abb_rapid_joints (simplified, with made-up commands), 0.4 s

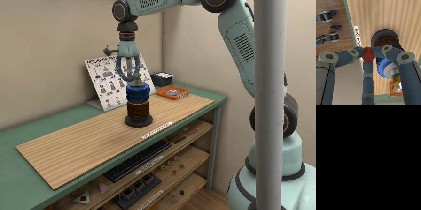R joints -10 15 79 -2 76 48, 495 88 271, 0 0 -100, 79 -61 0, 16, tips 0 -16 146, 14 8 146, -13 7 146. Torso joints 204. Base. Camera -182 671 535, 61 -68 -40, -75 -67 0
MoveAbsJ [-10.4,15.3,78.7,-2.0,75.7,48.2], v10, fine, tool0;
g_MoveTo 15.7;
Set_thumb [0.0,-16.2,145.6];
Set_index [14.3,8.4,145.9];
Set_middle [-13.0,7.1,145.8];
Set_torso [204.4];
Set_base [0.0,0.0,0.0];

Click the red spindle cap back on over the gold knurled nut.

MoveAbsJ [-1.5,22.0,62.8,-0.4,85.0,25.5], v300, fine, tool0;
g_MoveTo 1.1;
Set_thumb [0.0,0.0,137.0];
Set_index [-7.7,-5.6,131.9];
Set_middle [8.9,-4.1,131.9];
Set_base [0.0,0.1,0.0];
